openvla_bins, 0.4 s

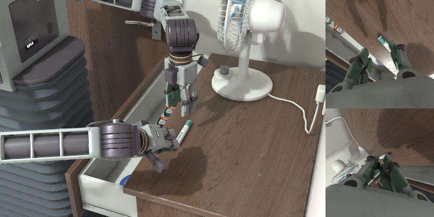R 13 85 1152, 49 6 87, -81 40 43, 15. L 54 -14 1306, 2 82 57, 65 42 -63, 54. Camera 1770, -2 -82 -57

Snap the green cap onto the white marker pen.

128 131 122 160 130 85 1 129 146 114 128 98 107 105
